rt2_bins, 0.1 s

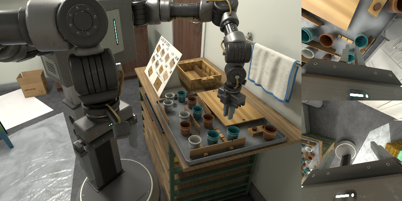R 543 -275 358, 0 0 -100, 0 -100 0, 110. L 532 326 130, -1 0 -100, 95 -30 -1, 17. Base. Camera 863 -449 718, -62 58 -53, 71 70 -7

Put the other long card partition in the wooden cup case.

0 128 128 128 128 128 128 0 138 115 128 128 128 117 216 128 128 128
